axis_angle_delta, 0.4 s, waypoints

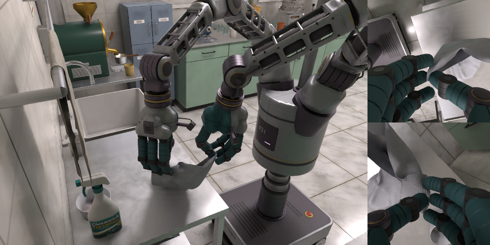R 808 182 1088, 4 11 -99, 71 70 11, 0, tips 0 -15 231, 37 4 233, 0 12 236, -37 0 232. L 594 191 1088, 1 -22 -98, 97 -25 6, 0, tips 0 15 231, 37 -3 232, 0 -13 236, -37 1 232. Camera 1034 856 1695, -36 -78 -52, -91 42 0

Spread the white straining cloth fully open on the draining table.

right position: 1.0 -4.1 7.8; rotation: 0.96 -0.26 0.14 3.1; thumb: 0.0 0.9 -0.4; index: 0.0 0.0 0.0; middle: 0.0 -0.9 -0.3; ring: 0.0 0.0 0.1
left position: 0.5 -4.2 7.7; rotation: -1.00 0.02 -0.06 4.0; thumb: 0.0 -0.9 -0.4; index: 0.0 -0.1 0.0; middle: 0.0 1.0 -0.3; ring: 0.0 0.0 0.0
